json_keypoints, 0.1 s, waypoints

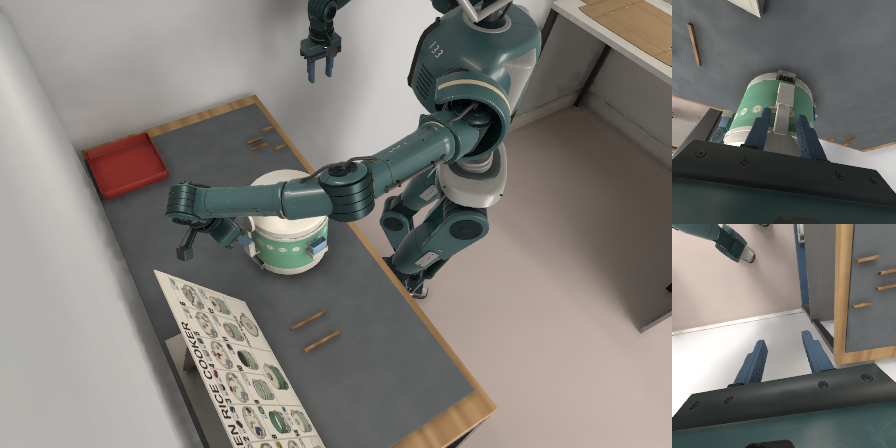R 420 -201 152, 0 0 -100, 71 70 0, 49. L 472 418 163, -28 -38 -88, 80 -60 1, 36. Base. Camera 190 1013 1046, 7 -60 -79, -98 -18 5
{"right": {"points": [419.3, -201.6, 271.8, 395.0, -225.6, 151.7, 444.3, -177.0, 151.9]}, "left": {"points": [505.7, 463.6, 269.1, 494.5, 401.1, 163.5, 450.0, 434.4, 163.1]}, "base": [0.0, 0.0, 0.000]}

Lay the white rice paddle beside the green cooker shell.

{"right": {"points": [419.3, -201.4, 271.8, 394.6, -225.7, 151.9, 444.1, -177.4, 151.8]}, "left": {"points": [525.9, 467.2, 300.6, 514.3, 405.4, 194.7, 470.0, 438.9, 194.5]}}
